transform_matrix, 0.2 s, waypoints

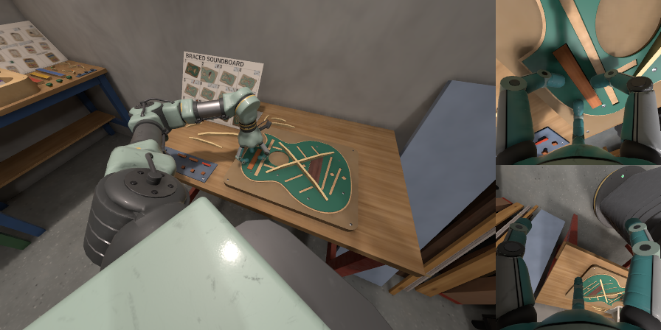R 332 -300 220, 0 0 -100, -35 94 0, 142, tips 0 -82 147, 71 41 147, -71 41 147. L 420 365 28, 8 -11 -99, 36 -92 13, 44, tips 0 28 133, 26 -15 134, -27 -15 134. Base. Head 45 50. Camera 79 55 529, 45 46 -77, 71 -71 0
right matrix: -0.938 -0.347 0.000 0.332 -0.347 0.938 0.004 -0.300 -0.002 0.004 -1.000 0.220; gripper: 0.142; thumb: 0.000 -0.082 0.147; index: 0.071 0.041 0.147; middle: -0.071 0.041 0.147
left matrix: 0.928 0.365 0.075 0.420 0.371 -0.921 -0.114 0.365 0.028 0.134 -0.991 0.028; gripper: 0.044; thumb: 0.000 0.028 0.133; index: 0.026 -0.015 0.134; middle: -0.027 -0.015 0.134
base: 0.000 0.000 0.000
head: 0.785 0.870

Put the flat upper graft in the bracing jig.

right matrix: -0.938 -0.347 0.000 0.332 -0.347 0.938 0.005 -0.299 -0.002 0.004 -1.000 0.220
left matrix: 0.929 0.368 0.047 0.420 0.371 -0.926 -0.074 0.366 0.016 0.086 -0.996 0.050; index: 0.025 -0.014 0.133; middle: -0.028 -0.017 0.136
